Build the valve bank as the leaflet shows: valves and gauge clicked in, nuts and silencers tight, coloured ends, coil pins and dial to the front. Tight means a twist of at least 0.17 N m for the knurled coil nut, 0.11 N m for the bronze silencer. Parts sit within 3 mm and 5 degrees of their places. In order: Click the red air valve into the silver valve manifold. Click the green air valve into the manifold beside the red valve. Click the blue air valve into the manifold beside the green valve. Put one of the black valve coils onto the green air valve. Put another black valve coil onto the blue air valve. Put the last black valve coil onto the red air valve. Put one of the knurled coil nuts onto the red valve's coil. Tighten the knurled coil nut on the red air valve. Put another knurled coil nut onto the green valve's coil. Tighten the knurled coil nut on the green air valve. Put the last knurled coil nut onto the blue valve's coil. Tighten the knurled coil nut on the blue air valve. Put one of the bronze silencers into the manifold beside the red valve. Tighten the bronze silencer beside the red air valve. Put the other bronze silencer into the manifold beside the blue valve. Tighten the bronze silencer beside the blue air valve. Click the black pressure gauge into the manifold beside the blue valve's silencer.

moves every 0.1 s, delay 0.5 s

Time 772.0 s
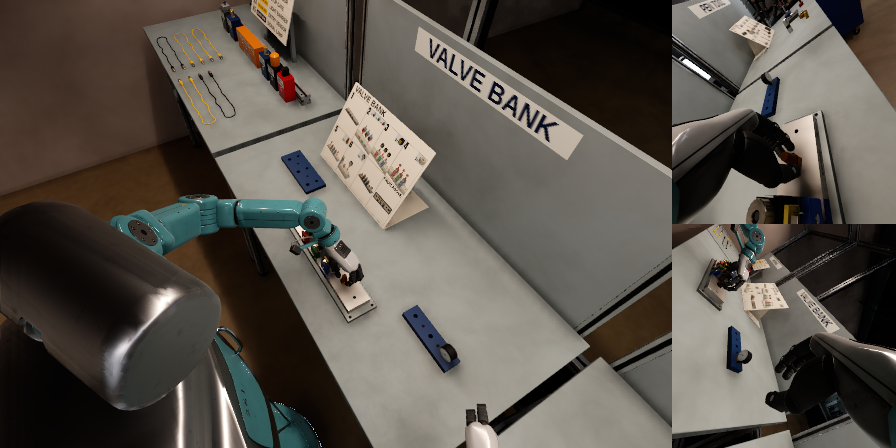C552 R571702284534585541500456590030t515524625i524569625m506569625e501695207 L507730383499600500406498533019t515470624i524436626m506435625e414680394

L500500501501464500500t503484494i498509497m499507497
L500500501501507500500t504482493i498510497m499508496
L500500501501541500500t504482493i498510497
L500500501501554500500
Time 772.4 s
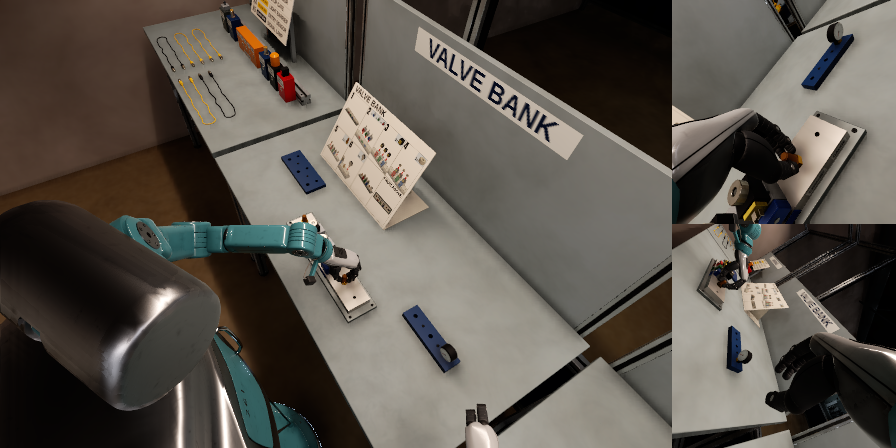C552 R571702284534585541500456590030t515524625i524569625m506569625e501695207 L507730383499600499406499465010t514466625i524441626m507439625e412689385

L500500500500556500500
L501500500499555500500i497511496m500506498
L500500500499553500500
L500500500500552500500
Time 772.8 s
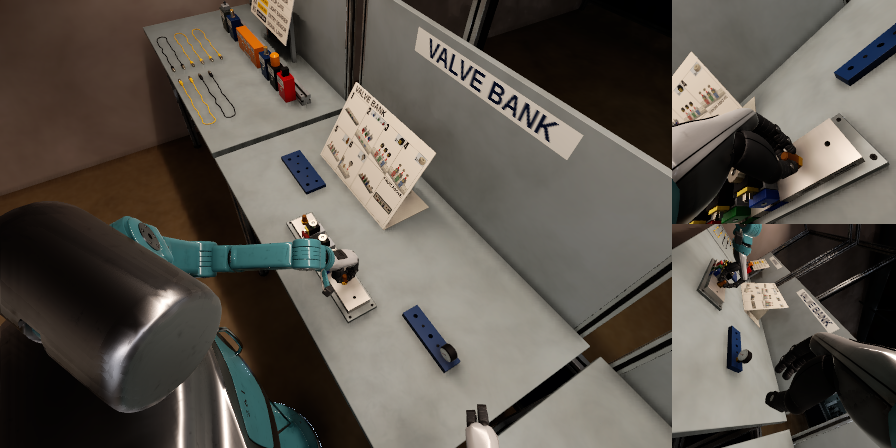C552 R571702284534585541500456590030t515524625i524569625m506569625e501695207 L507730383500600500412500453007t515464624i524442626m506442624e414693379

L500500500500553500500
L500500500500554500500
L500500499499555500500
L500500499500555500500
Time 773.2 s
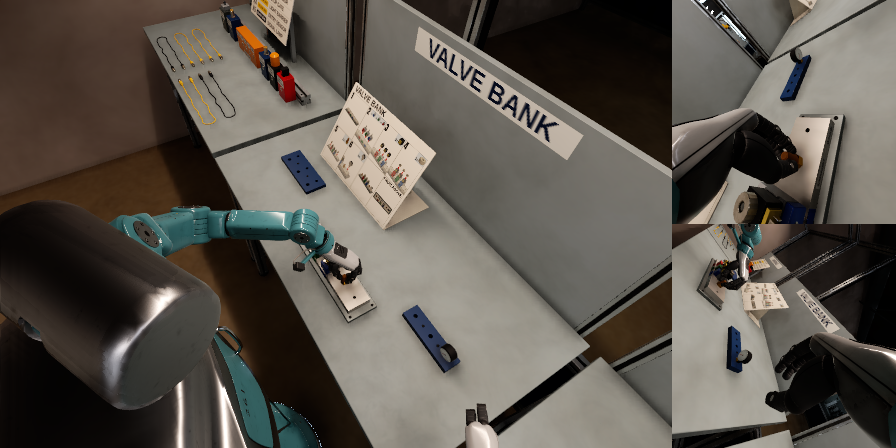C552 R571702284534585541500456590030t515524625i524569625m506569625e501695207 L507730383500600500405499531006t515464624i524442626m505442624e414680395

L500500499500549500500t501488496i499507497m500504498
L499499499500528500500t500497499i500502499m500501499
Lt500501500i500499500m500499500
Li500498500m500498500
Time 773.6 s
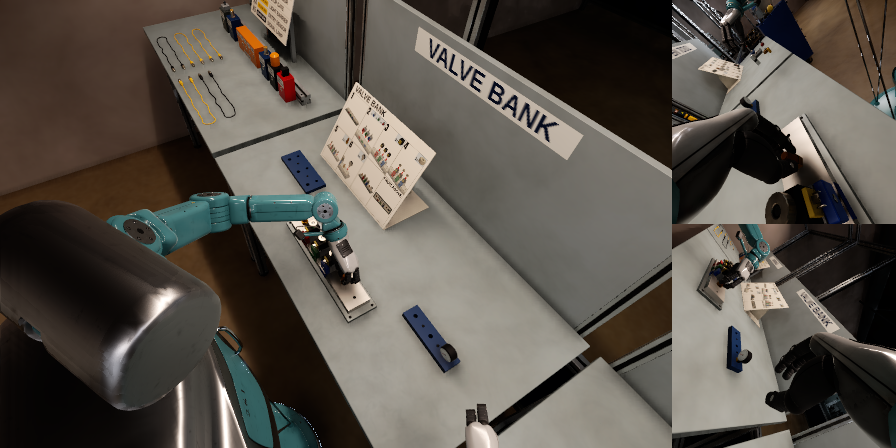C552 R571702284534585541500456590030t515524625i524569625m506569625e501695207 L507730383500600500455500589006t515464624i524442626m505442625e430675396

Lt501501499i500497500m500497500
Lt501501499i500496500m500497500
Lt501504499i500493500m500494500
Lt501505500i500495500m501496501
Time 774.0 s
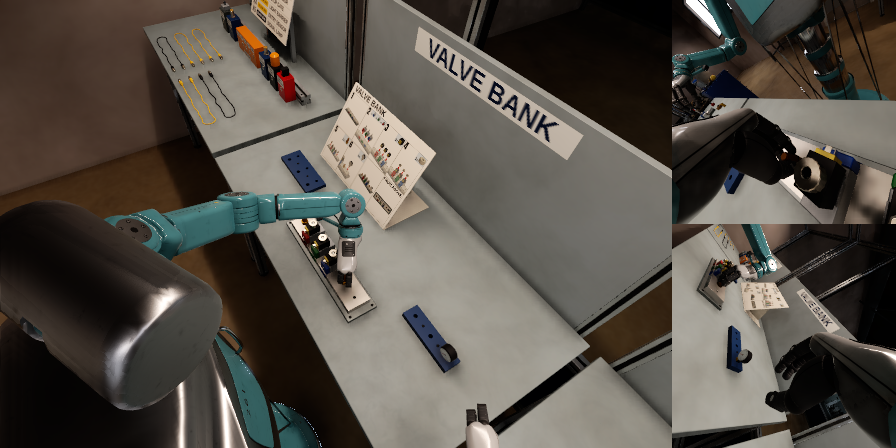C552 R571702284534585541500456590030t515524625i524569625m506569625e501695207 L507730383500600499499501600009t514466624i524442625m505442624e443672393

L500500500501499500500t500504501
L500501500501484500500t500501501
L500501500500462500500
L499500501500449500500
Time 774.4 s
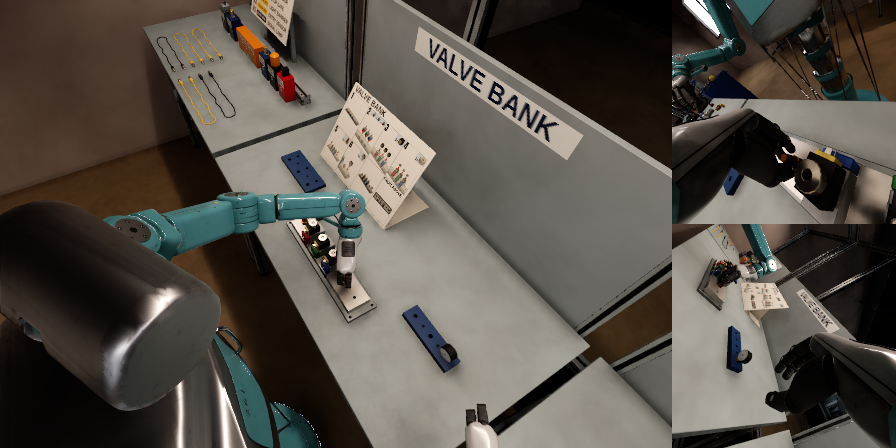C552 R571702284534585541500456590030t515524625i524569625m506569625e501695207 L507730383500600500498501600015t515468624i524438625m505438624e443672393

L500499501500445500500
L501500500500445499500
L501500499500447499500t500499500i500501500m500501500e461510497
L500499499499448499500t500494500i500505500m500505500e470516489
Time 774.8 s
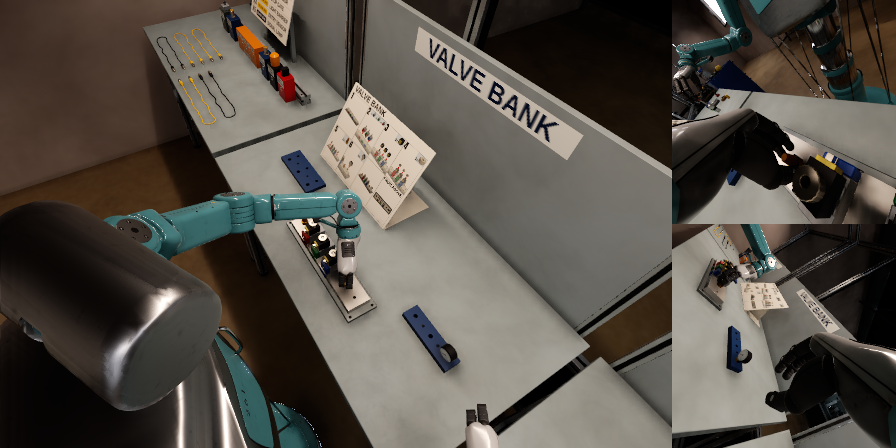C552 R571702284534585541500456590030t515524625i524569625m506569625e501695207 L507730383500600501473499596021t515472624i524435625m506436625e436674395

L500499499500448499500
L500500499500447499500t500495500i500505500m500505500
L501500500501446499500t500495500i500506500e500533463
L501500500501445499500t500497500i500506500m500500499
